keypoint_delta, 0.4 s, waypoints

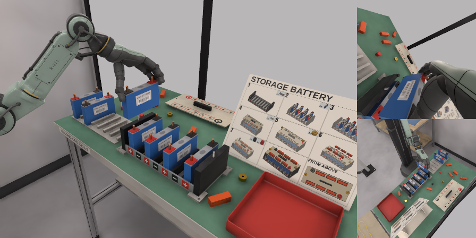R -124 324 767, 39 89 -25, 60 -4 80, 115, tips 20 -25 141, 28 138 141, 6 136 145, -16 132 142. Base. Camera 1414, 1 49 87, 100 -2 0

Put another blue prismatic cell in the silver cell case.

R582500444494495493498505491t496523506i497483505m501478503r500501499
